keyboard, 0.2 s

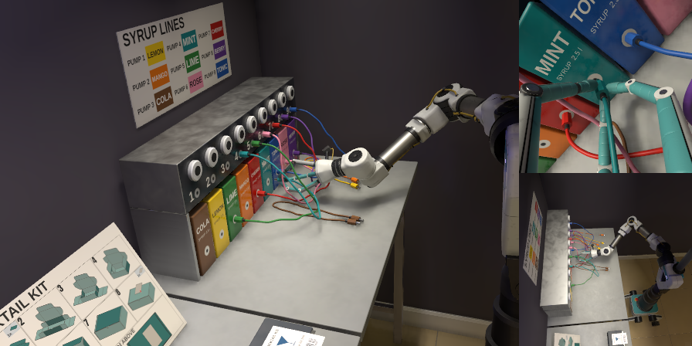R 9 737 1576, -85 32 42, 36 93 2, 10, tips 0 -18 198, 6 3 197, -8 4 197. Base. Camera 1681, -4 41 91, 99 10 0

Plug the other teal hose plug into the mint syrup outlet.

> a2 f2 s1 z15
